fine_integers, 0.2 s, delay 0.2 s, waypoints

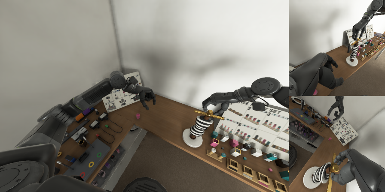R 494 -242 1085, 0 0 -100, 34 94 0, 33, tips 15 23 124, 24 71 126, 7 71 125, -9 40 66, -21 39 60. L 434 83 1107, -28 -47 -84, -86 52 0, 23, tips 15 -21 125, 15 -73 126, 6 -43 74, -10 -40 66, -21 -39 60. Base. Head 15 42. Camera 73 21 1496, 72 20 -66, 26 -97 0
49399,-24178,108468,-5371,-30952,-53,3265,1503,2311,12414,2388,7063,12567,661,7089,12534,-944,3989,6562,-2092,3877,5997,43354,8310,110668,12853,-22771,3810,2256,1530,-2060,12483,1505,-7300,12562,640,-4331,7419,-997,-4027,6599,-2102,-3878,5965,0,0,0,2640,7243

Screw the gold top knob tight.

49459,-24209,108327,-5435,-30953,-6,2901,1503,2511,12414,2388,6663,12567,661,6789,12534,-947,3998,6567,-2069,3868,5997,43392,8343,110662,12844,-22760,3816,2326,1545,-2012,12482,1501,-7238,12557,640,-4344,7449,-1001,-4020,6562,-2073,-3870,5970,-8,7,0,2662,7244
